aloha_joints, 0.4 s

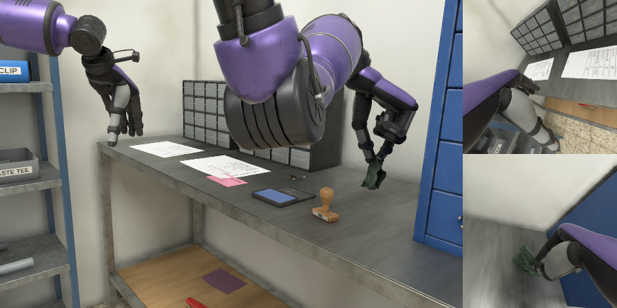R joints 10 17 19 98 -18 -93 55, 624 -786 1002, 0 2 -100, 18 -98 -2, 0, tips 27 70 215, 29 96 217, 12 79 110, -17 75 98, -39 73 89. L joints 62 14 -91 88 25 -75 84, 764 -24 1009, 0 0 -100, -100 0 0, 168, tips 26 19 216, 37 -182 218, 7 -183 219, -22 -184 213, -49 -181 180. Torso joints 793. Camera -349 -502 1207, 97 11 -22, 11 -99 1
[1.088, 0.238, -1.591, 1.533, 0.440, -1.310, 1.474, 1.00, 0.026, 0.019, 0.216, 0.037, -0.182, 0.218, 0.007, -0.183, 0.219, -0.022, -0.184, 0.213, -0.049, -0.181, 0.180, 0.174, 0.288, 0.338, 1.707, -0.320, -1.616, 0.967, 0.00, 0.027, 0.070, 0.215, 0.029, 0.096, 0.217, 0.012, 0.079, 0.110, -0.017, 0.075, 0.098, -0.039, 0.073, 0.089, 0.793]

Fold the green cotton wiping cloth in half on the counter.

[1.087, 0.238, -1.591, 1.533, 0.439, -1.311, 1.474, 1.00, 0.026, 0.019, 0.216, 0.037, -0.182, 0.218, 0.007, -0.183, 0.219, -0.022, -0.184, 0.213, -0.049, -0.181, 0.180, 0.178, 0.289, 0.339, 1.714, -0.319, -1.629, 0.962, 0.00, 0.028, 0.085, 0.210, 0.031, 0.082, 0.212, 0.011, 0.079, 0.110, -0.018, 0.075, 0.098, -0.038, 0.073, 0.090, 0.793]
